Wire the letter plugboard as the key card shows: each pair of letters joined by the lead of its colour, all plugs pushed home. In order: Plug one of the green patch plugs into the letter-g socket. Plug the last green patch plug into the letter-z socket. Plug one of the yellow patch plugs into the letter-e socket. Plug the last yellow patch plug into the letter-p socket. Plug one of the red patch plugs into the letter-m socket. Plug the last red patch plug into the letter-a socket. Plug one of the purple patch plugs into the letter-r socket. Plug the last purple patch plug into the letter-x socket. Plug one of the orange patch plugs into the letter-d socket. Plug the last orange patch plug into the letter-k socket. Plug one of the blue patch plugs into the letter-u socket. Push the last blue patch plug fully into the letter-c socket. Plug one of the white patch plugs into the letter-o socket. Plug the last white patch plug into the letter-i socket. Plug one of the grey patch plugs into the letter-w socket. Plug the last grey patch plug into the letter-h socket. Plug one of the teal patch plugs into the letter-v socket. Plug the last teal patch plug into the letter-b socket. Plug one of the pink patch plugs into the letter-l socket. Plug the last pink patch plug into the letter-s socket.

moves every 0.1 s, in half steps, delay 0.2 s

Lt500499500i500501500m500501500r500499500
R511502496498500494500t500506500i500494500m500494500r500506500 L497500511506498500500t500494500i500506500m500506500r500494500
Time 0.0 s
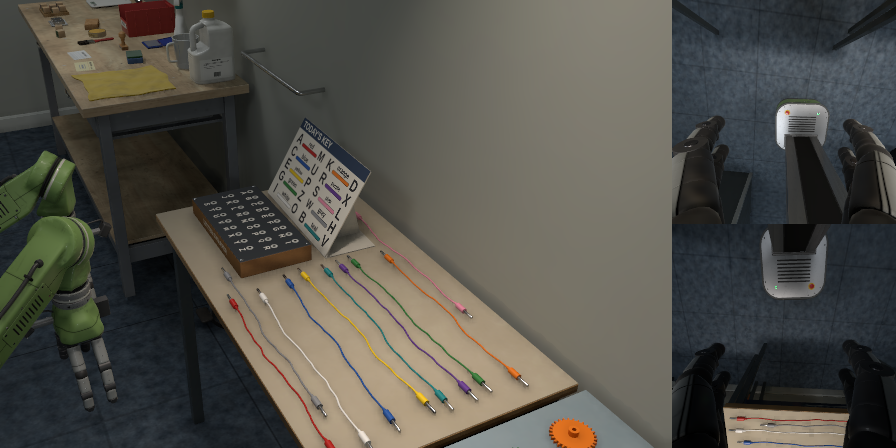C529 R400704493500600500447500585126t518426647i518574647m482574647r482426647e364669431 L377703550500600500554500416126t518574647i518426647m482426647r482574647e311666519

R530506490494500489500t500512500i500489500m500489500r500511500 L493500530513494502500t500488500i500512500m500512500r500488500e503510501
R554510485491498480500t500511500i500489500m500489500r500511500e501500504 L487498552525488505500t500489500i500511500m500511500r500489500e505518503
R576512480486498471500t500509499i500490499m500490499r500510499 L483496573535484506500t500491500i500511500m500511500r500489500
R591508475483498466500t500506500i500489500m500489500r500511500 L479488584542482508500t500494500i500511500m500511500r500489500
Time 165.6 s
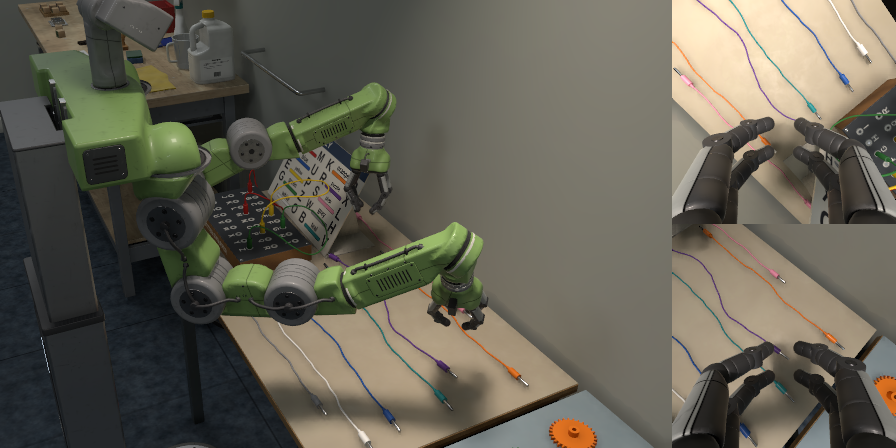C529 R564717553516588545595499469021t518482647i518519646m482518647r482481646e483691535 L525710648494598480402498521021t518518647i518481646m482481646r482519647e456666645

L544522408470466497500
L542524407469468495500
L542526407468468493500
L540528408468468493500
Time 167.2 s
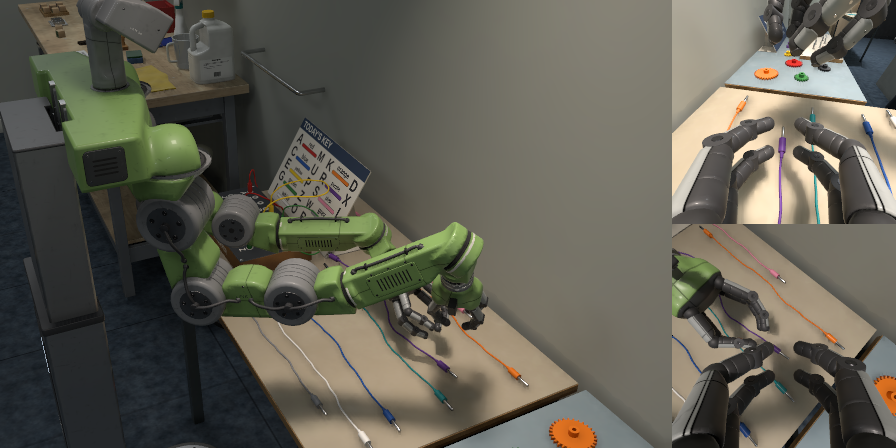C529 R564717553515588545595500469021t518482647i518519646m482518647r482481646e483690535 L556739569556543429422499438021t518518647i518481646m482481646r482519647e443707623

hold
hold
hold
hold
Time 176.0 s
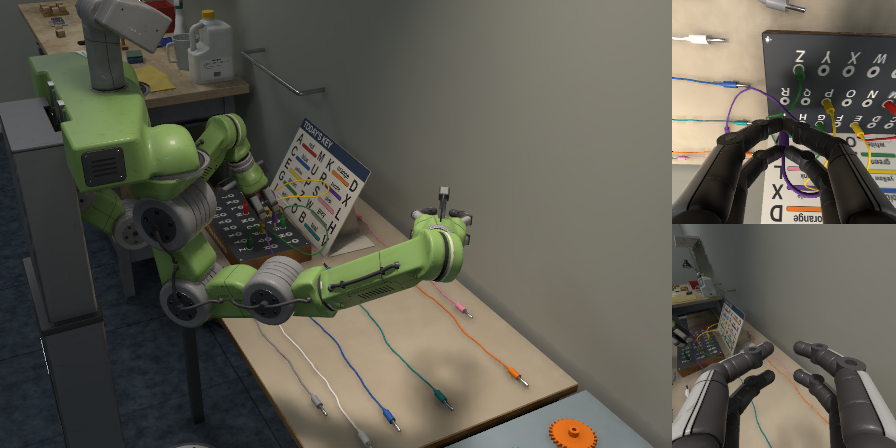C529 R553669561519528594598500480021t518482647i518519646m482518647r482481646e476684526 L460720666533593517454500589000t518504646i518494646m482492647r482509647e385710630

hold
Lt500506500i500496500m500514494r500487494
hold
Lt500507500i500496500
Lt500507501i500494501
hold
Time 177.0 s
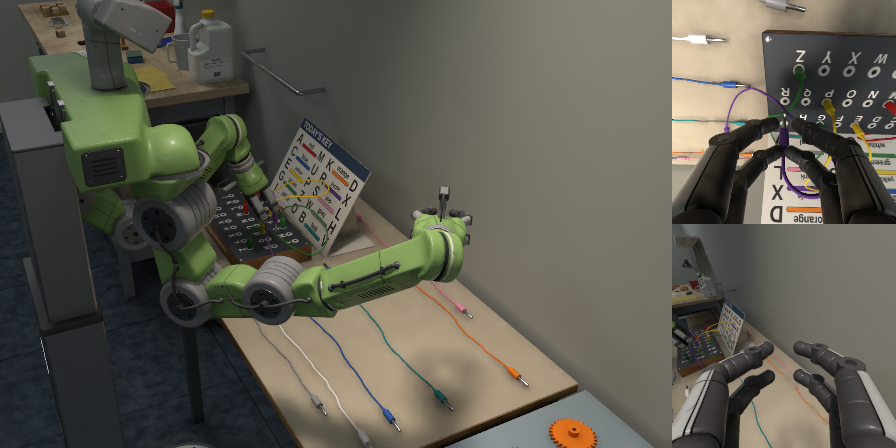C529 R553669561519528594598500480021t518482647i518519646m482518647r482481646e476684526 L460720666533593517454500589013t518515647i518486647m482492647r482509647e385710630

L496514499
L493528498
L493530498502502499500
L494530500
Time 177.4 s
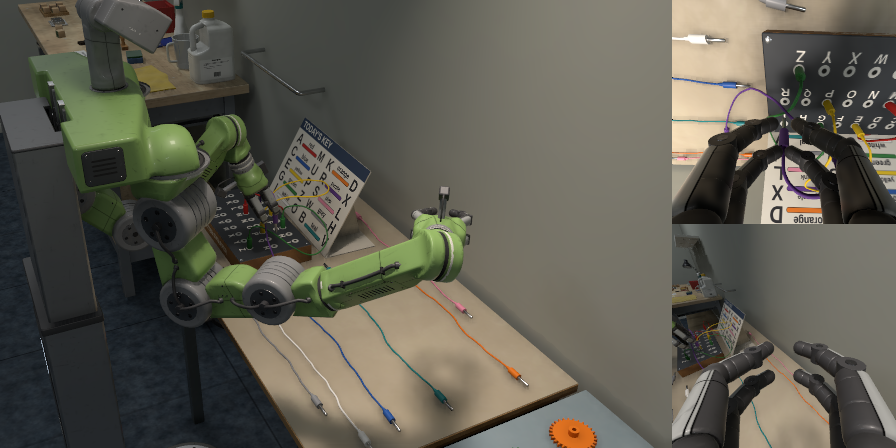C529 R553669561519528594598500481021t518482647i518519646m482518647r482481646e476684526 L460723666533593517454500589013t518515647i518486647m482492647r482509647e383712629

L496526499
L496522501
L496518501
L498516501
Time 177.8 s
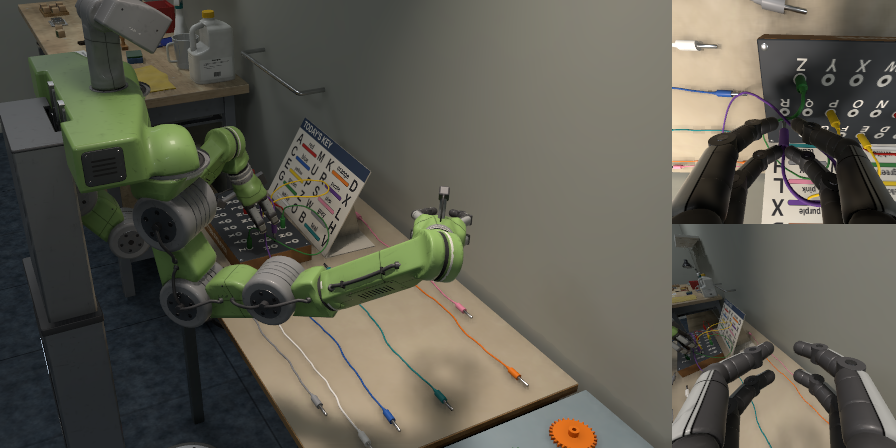C529 R553669561519528594598500481021t518482647i518519646m482518647r482481646e476684526 L460729666534593518455499589013t518515647i518486647m482492647r482509647e381716628

L498514501
L496512501
hold
hold
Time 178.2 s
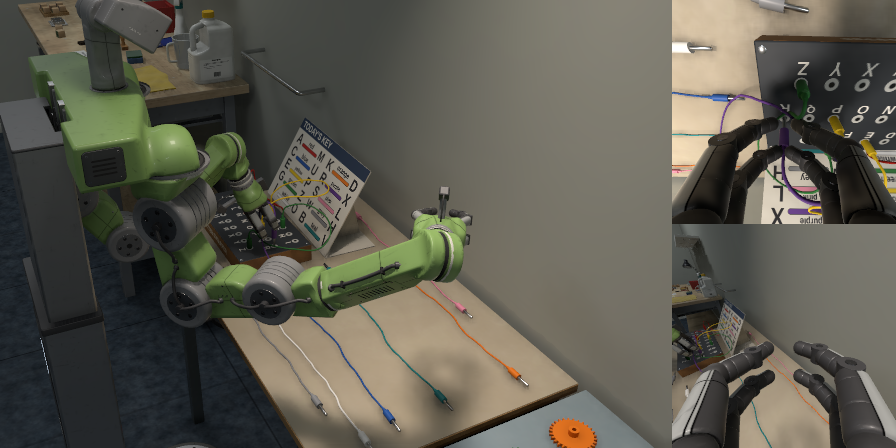C529 R553669561519528594598500480021t518482647i518519646m482518647r482481646e476684526 L460732666533593518455499589013t518515647i518486647m482492647r482509647e380717628

hold
hold
hold
hold
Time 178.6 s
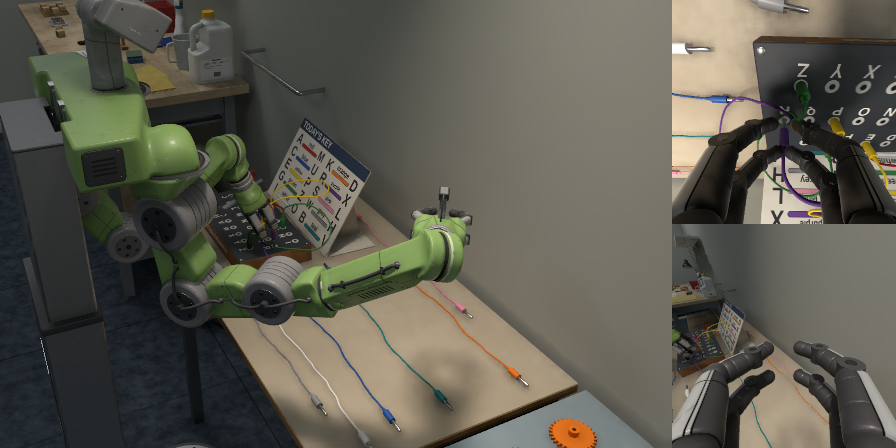C529 R553669561519528594598500480021t518482647i518519646m482518647r482481646e476684526 L459733666533593518455499589013t518514647i518486647m482492647r482509647e380717628

hold
hold
hold
hold
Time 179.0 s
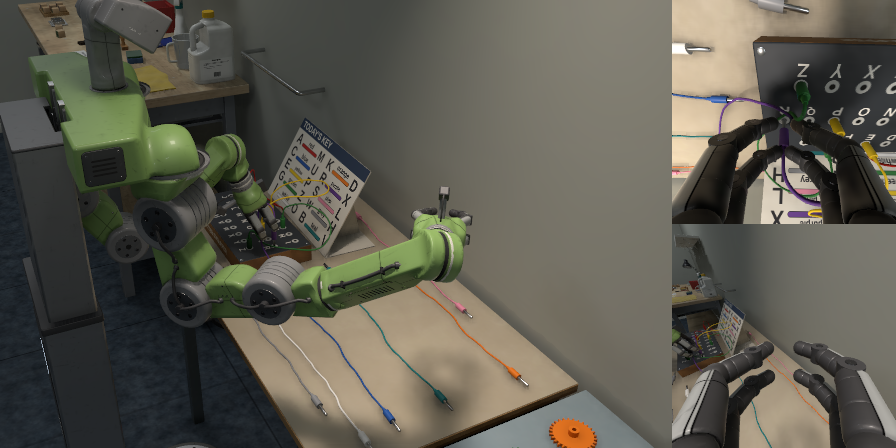C529 R553669561519528594598500480021t518482647i518519646m482518647r482481646e476684526 L459733666533593518455499589013t518514647i518486647m482492647r482509647e380717628

L498514501
L498526501
L498530501
L500530500
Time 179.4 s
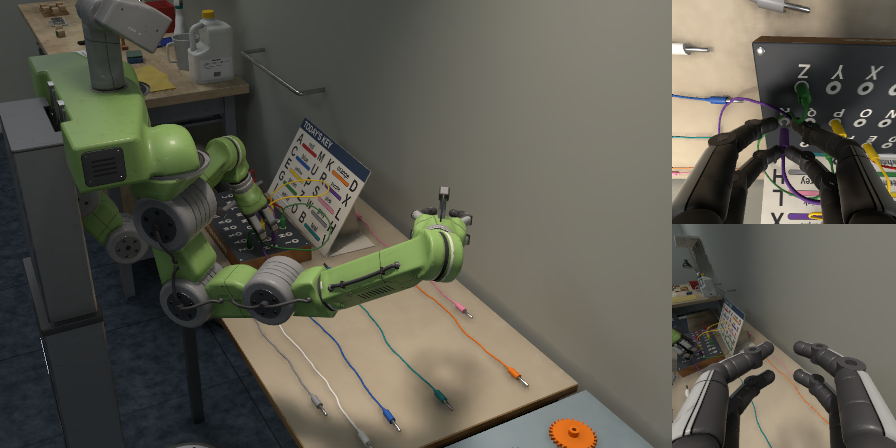C529 R553669561519528594598500481021t518482647i518519646m482518647r482481646e476684526 L459735666534592518455499589013t518515647i518486647m482492646r482509646e379719627

L499532503
L501534502
L501526502
hold
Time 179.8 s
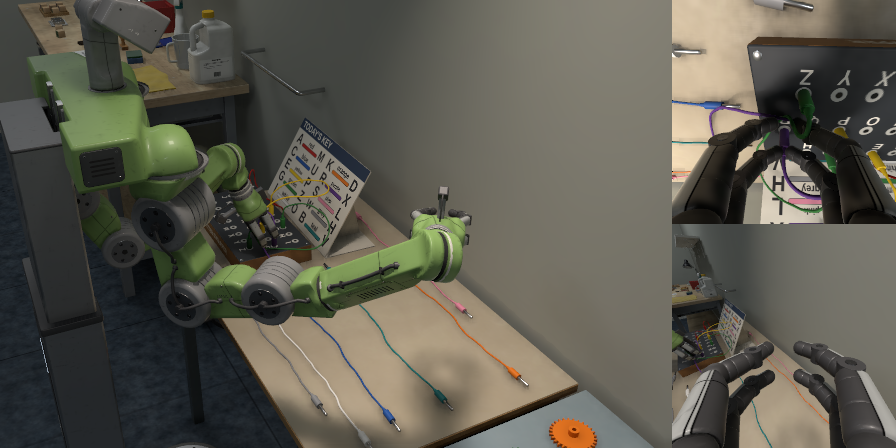C529 R553668561519528594598500481021t518482647i518519646m482518647r482481646e476684526 L460739666535592519455499589013t518515647i518486647m482492646r482509646e378720627

Lm500506498r500493498
L501518502
L498508501
L496496501
L496494501
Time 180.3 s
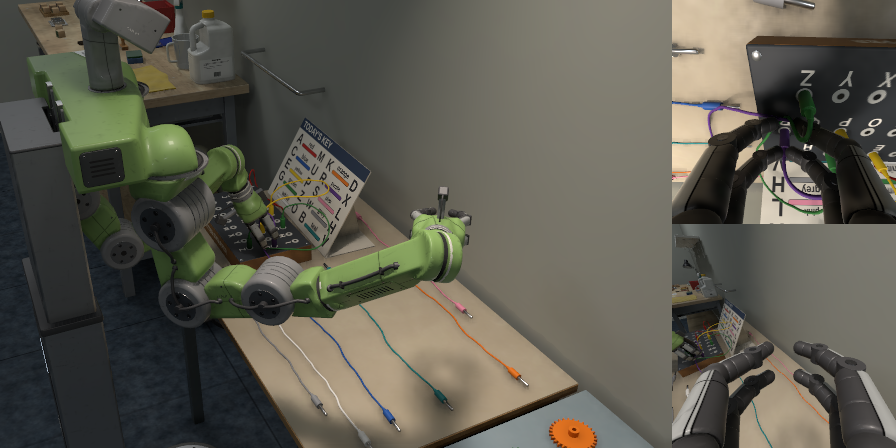C529 R553669561519528594598500480021t518482647i518519646m482518647r482481646e476684526 L460739666535592519455499589013t518515647i518486647m482492646r482510646e378721627

Lr500494498
Lm500507497
hold
hold
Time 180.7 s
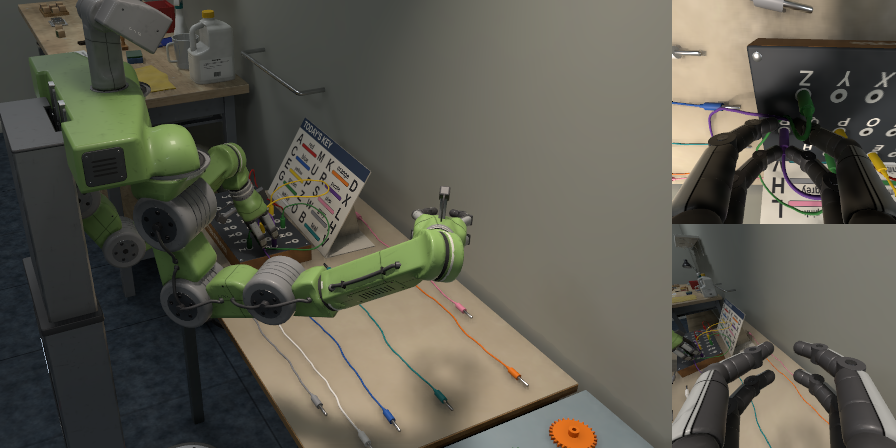C529 R554669561519528594598500481021t518482647i518519646m482518647r482481646e476684526 L459738666533593518455499589013t518515647i518486647m482492646r482510646e378720627

hold
hold
L498498501
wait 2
L498494501t500504500i500496500m500489500r500510500
L497488499501498497500t500505500m500487500r500512500
L497476497501496497500i500496500m500487501r500511500
L499464496503492495500t500501500i500498500m500496501r500503501
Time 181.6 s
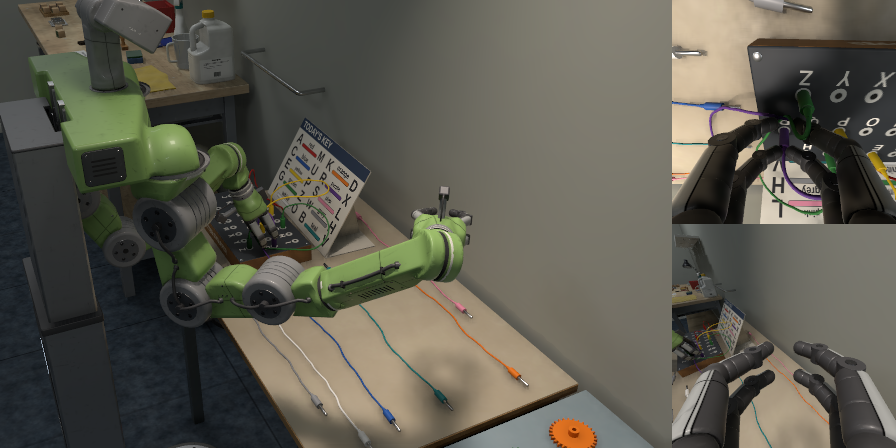C529 R553669561519528594598500480021t518482647i518519646m482518647r482481646e476684526 L460737666534592518455499589017t518517647i518484647m482488646r482513646e378719627

L513442496505488490500r500499500
L530426497508486485500m500502500r500498500
L551420501511484482500
L568420503514480479500
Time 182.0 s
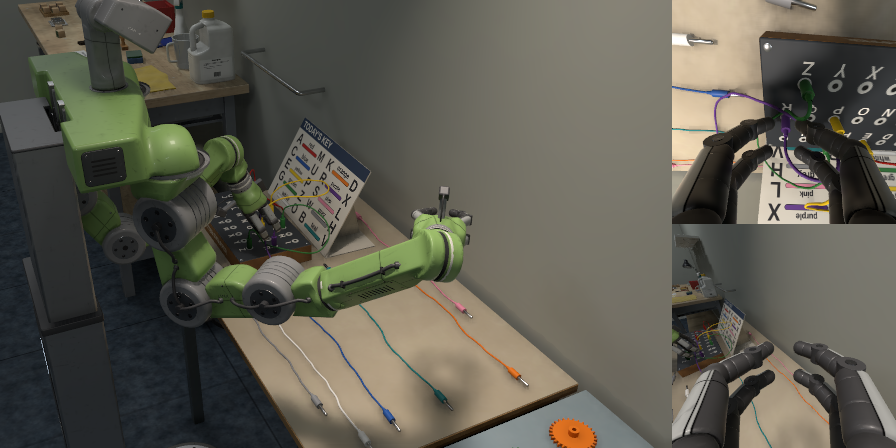C529 R553669561519528594598500480021t518482647i518519646m482518647r482481646e476684526 L462727665537590523448499586022t518519647i518482647m482480647r482520647e381716629

L578424509516478478500
L573430512517474480500
L538438520514462483500
L493450525511456488500
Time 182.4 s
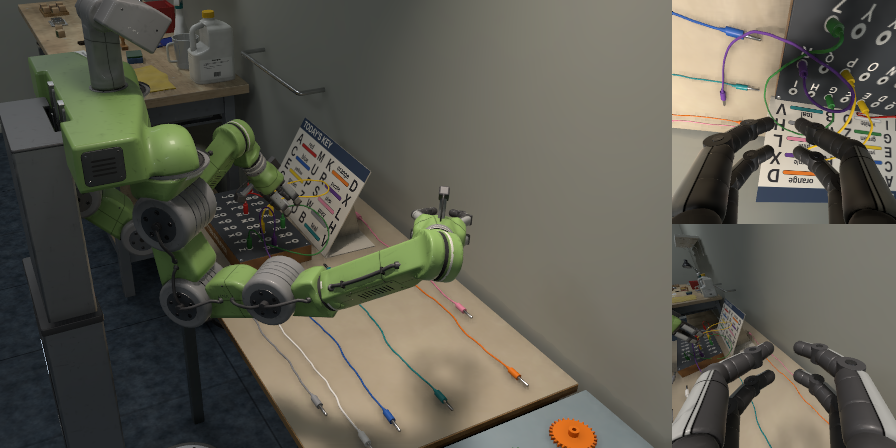C529 R554669561519528594598500480021t518482647i518519646m482518647r482481646e476684526 L477710667545581539436499577022t518519647i518482647m482481647r482519647e397713633

L455468523506462492500
L433484515503472497500
L440492511504482499500
L458494507504490499500
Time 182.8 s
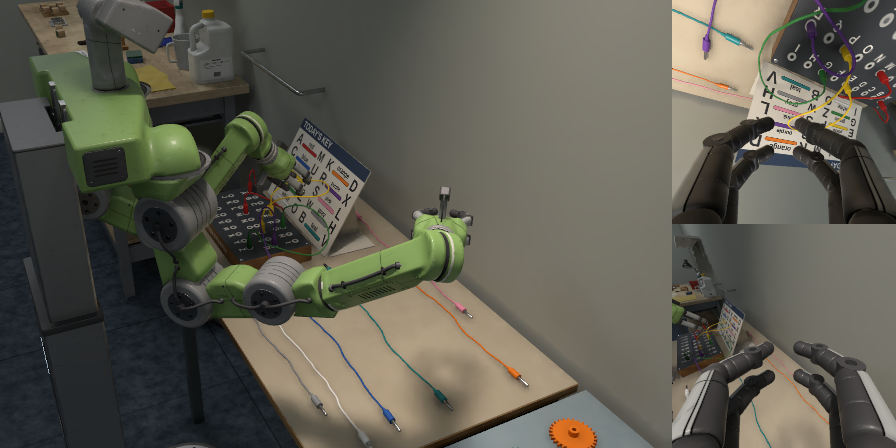C529 R554669561519528594598500481021t518482647i518519646m482518647r482481646e476684526 L474701671537575555417500555022t518519647i518481647m482481647r482519647e397710632

L478500505
L492502502500498500500
hold
hold
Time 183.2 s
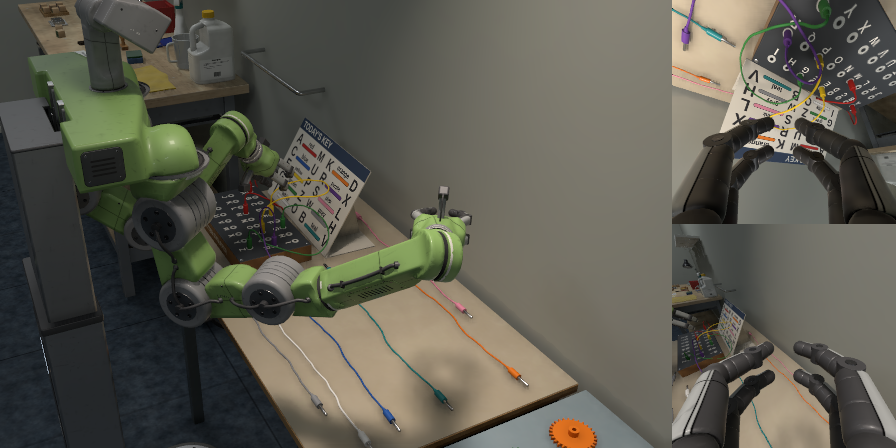C529 R553669561519528594598500481021t518482647i518519646m482518647r482481646e476684526 L467700673534573559413500550022t518519647i518481647m482481647r482519647e393711631

hold
hold
hold
L496500501
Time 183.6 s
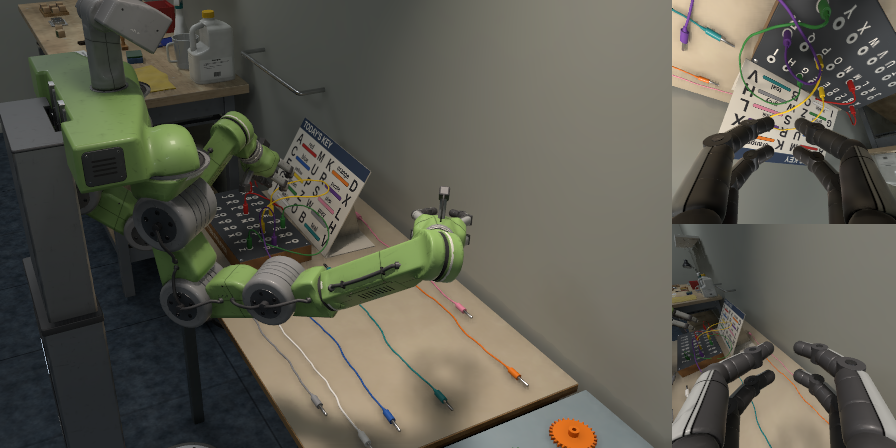C529 R553669561519528594598500480021t518482647i518519646m482518647r482481646e476684526 L467701673534573559413500550022t518519647i518481647m482481647r482519647e393711631

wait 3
B495505500
B485515500
B474525501
B466534501
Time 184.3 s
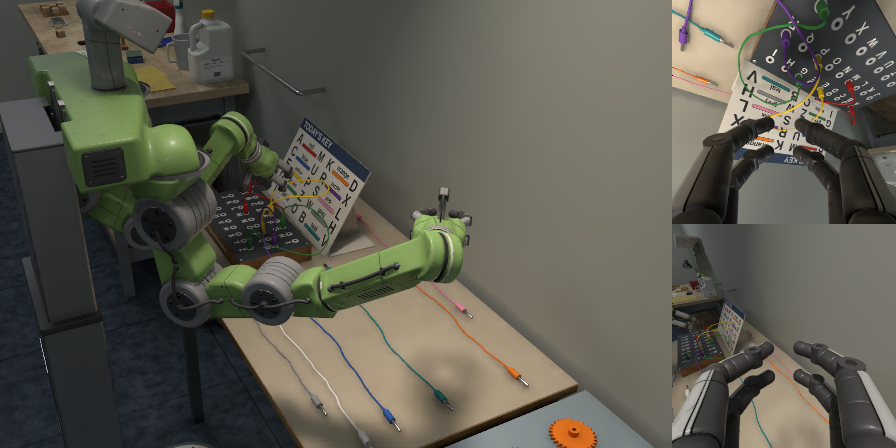C529 R552670562518528594598501481021t518482647i518519646m482518647r482481646e473684527 L465701673533573559413499550022t518519647i518481647m482481647r482519647e389711633

B460540501
B457542501
B458541501
B463536501
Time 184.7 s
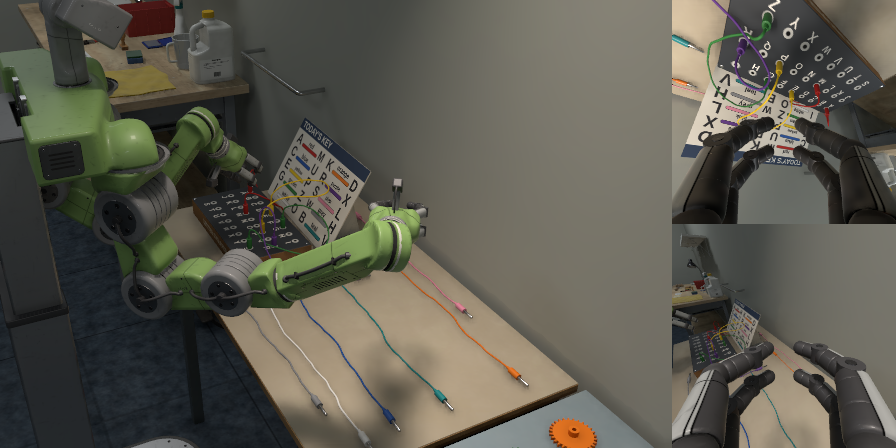C529 R527668570518528594598499481021t518482647i518519646m482518647r482481646e450684535 L440700682534573559413501549022t518519647i518481647m482481647r482519647e367711640

B470529501
B479521501
B490510500
hold
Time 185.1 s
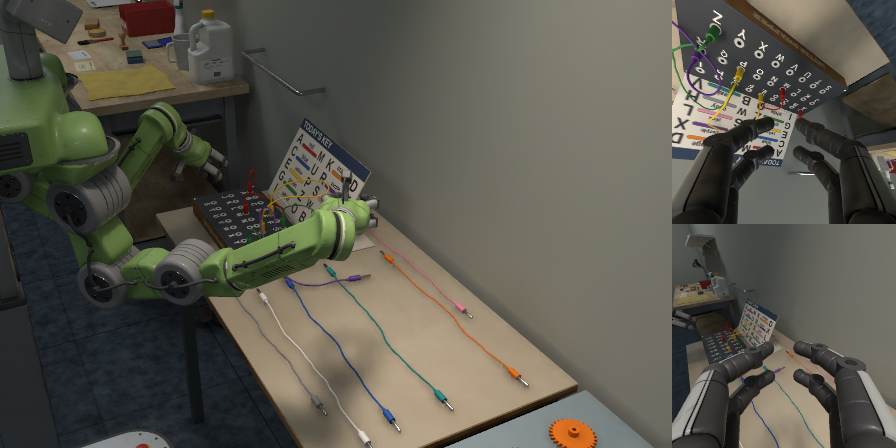C529 R509668576518528594598499481021t518482647i518519646m482518647r482481646e433684541 L422700687534573559413501549022t518519647i518481647m482481647r482519647e350711645

hold
hold
hold
hold
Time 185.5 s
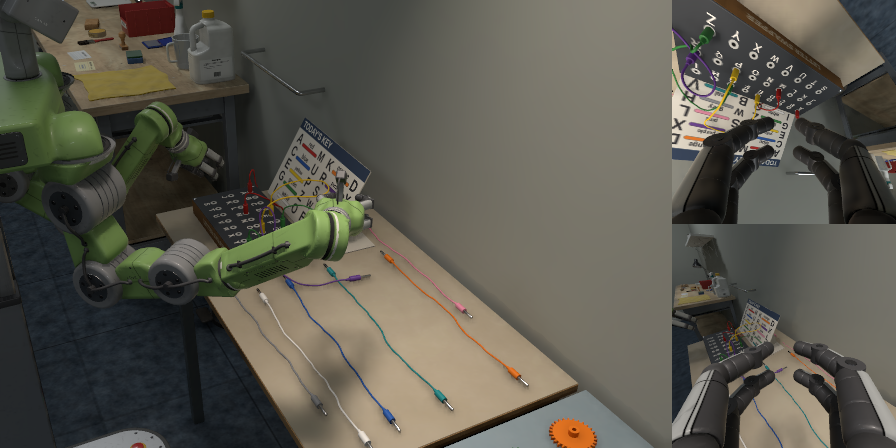C529 R510669576518528594598500481021t518482647i518519646m482518647r482481646e433684541 L423701687533573559413500549022t518519647i518481647m482481647r482519647e349711645

hold
hold
hold
L517510501498498501500
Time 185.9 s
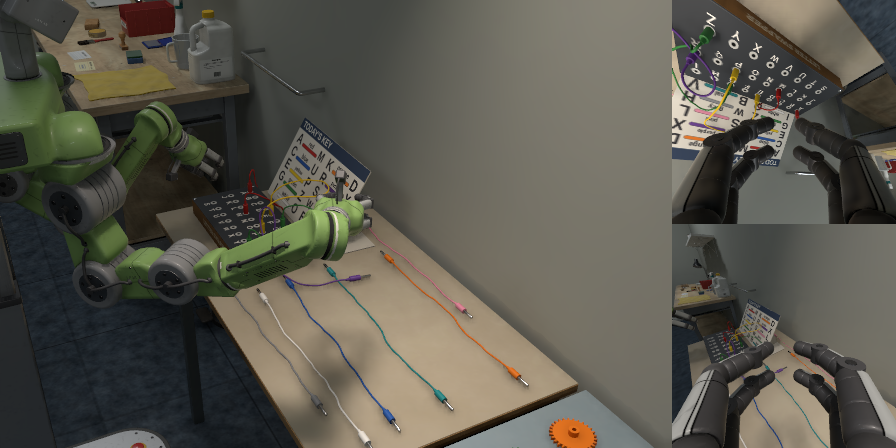C529 R509668576518528594598500481021t518482647i518519646m482518647r482481646e432684541 L422700687534573559413500549022t518519647i518481647m482481647r482519647e349711645

L536522501496494501500
L558532503493492504500
L575536504491490505500
L591534503487488504500
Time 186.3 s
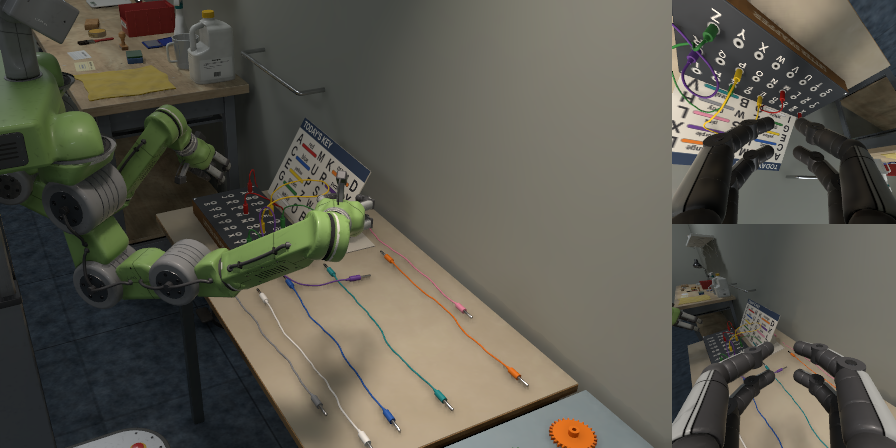C529 R509669576518528594598500481021t518482647i518519646m482518647r482481646e432684541 L430705687530576558411500546022t518519647i518481647m482481647r482519647e355710646

L601532500485484505500
L604526498483480505500
L607520493478478505500
L608512489474474504500
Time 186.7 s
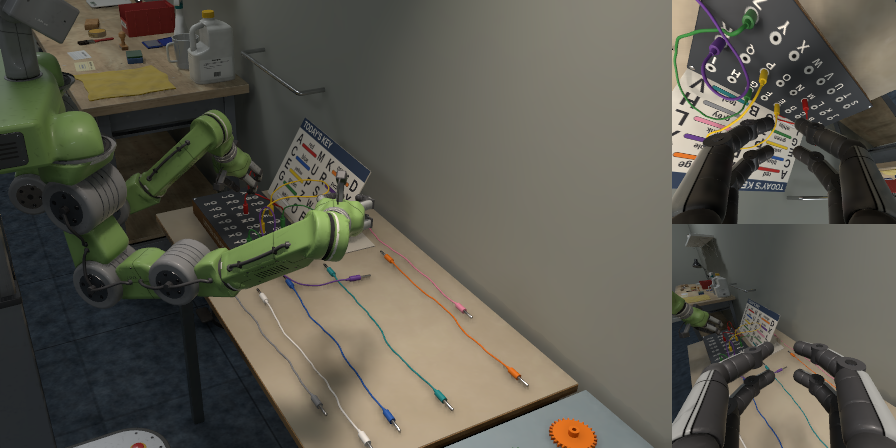C529 R510669576518528594598500481021t518482647i518519646m482518647r482481646e432684541 L451713687518583553406499534022t518519647i518481647m482481647r482519647e375702648

L606506485470470503500e620418521
L601502481465466503500
L594500479465464501500
L583498476463462497500
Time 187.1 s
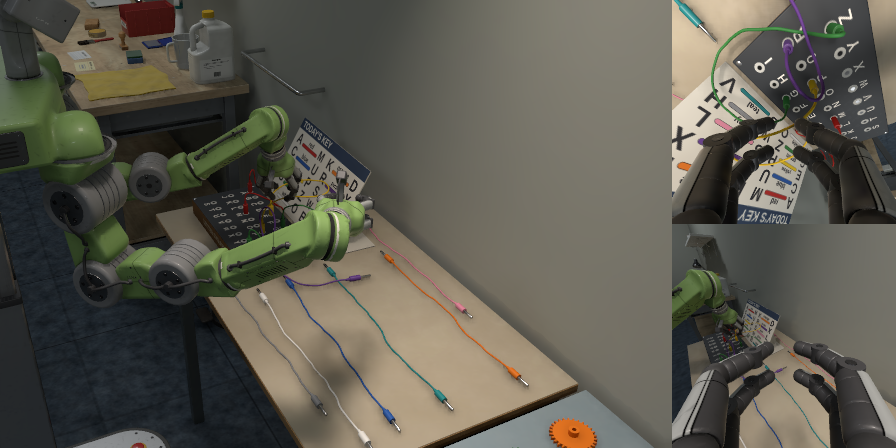C529 R510669576518528594598500481021t518482647i518519646m482518647r482481646e432684541 L474715684503593536401499511022t518519647i518481647m482481647r482519647e400684652

L574496474462460493500e575426531
Re504500499 L563498474463460491500e562452531
Re504496499 L555498474463460489500e547470529
L548498474464458486500
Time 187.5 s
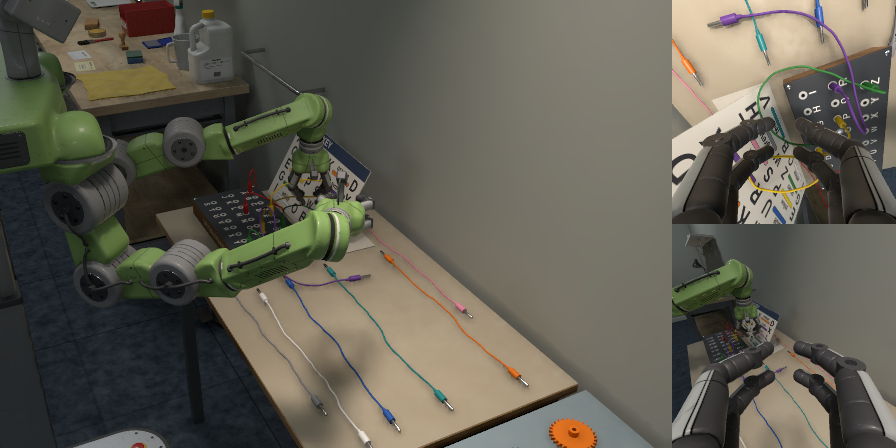C529 R510669576518528594598500481021t518482647i518519646m482518647r482481646e432684541 L490716678497599511402499481022t518519647i518481647m482481647r482519647e417667658

L544502473465456484500
L537504471467458481500
L531506471468458479500
L526508471469456476500
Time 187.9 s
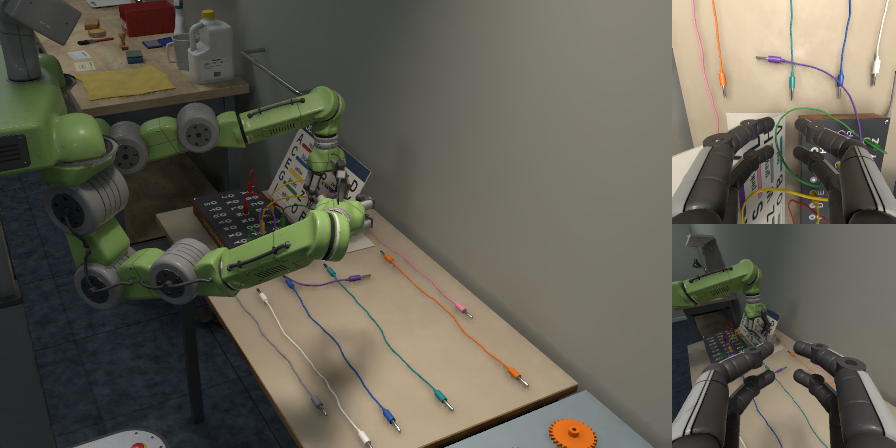C529 R510669576518528594598500481021t518482647i518519646m482518647r482481646e432684541 L502717670509598484414500449022t518519647i518481647m482481647r482519647e421662663

L522512470471456476500
L516512470473458473500
L512514471474458472500
L509518470478458471500
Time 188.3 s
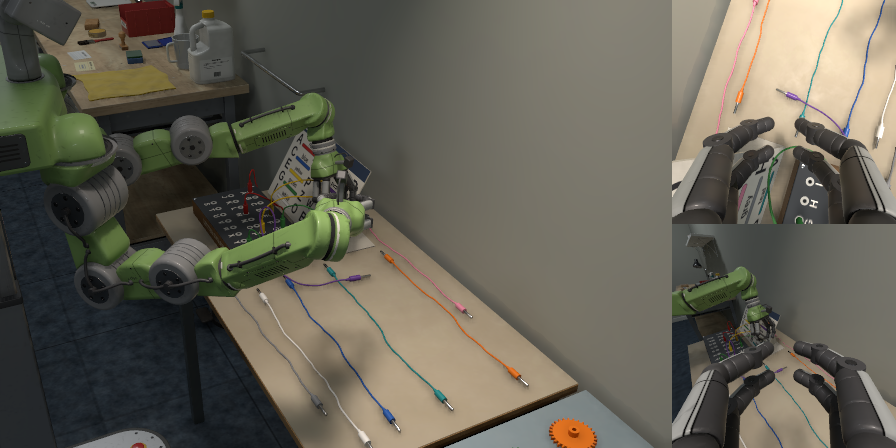C529 R510669576518528594598500481021t518482647i518519646m482518647r482481646e432683541 L507719664530591472432500427022t518519647i518481647m482481647r482519647e413675663

L507520468480456469500
L502522468483456468500
L500526466485458467500
L497530465489458466500
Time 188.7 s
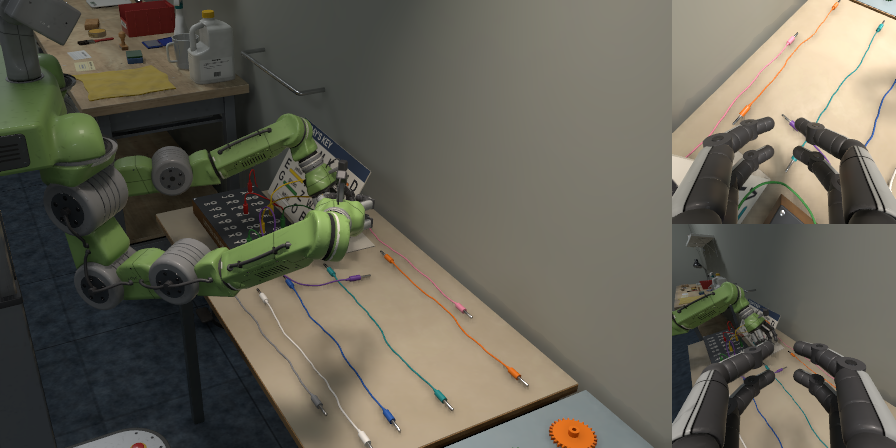C529 R509669576518528594598500481021t518482647i518519646m482518647r482481646e432683541 L510723657561575475463500407022t518519647i518481647m482481647r482519647e400694658

R496498501 L495534466493456464500
L494540466495456464500
L492546467497456463500
L491548471500462466500
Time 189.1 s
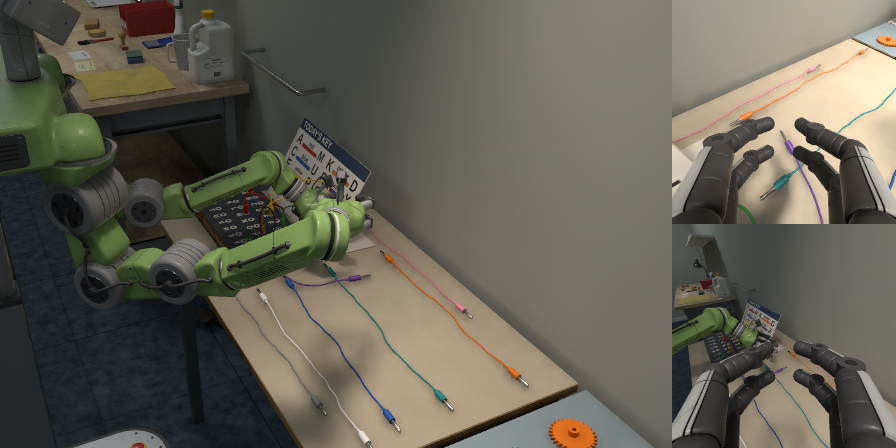C529 R509669576518528594598500481021t518482647i518519646m482518647r482481646e432683541 L510729651581559492490500400022t518519647i518481647m482481647r482519647e384710649

L491548478504468472500
L493542485503476478500
L495532491503484484500
L496520495503492491500
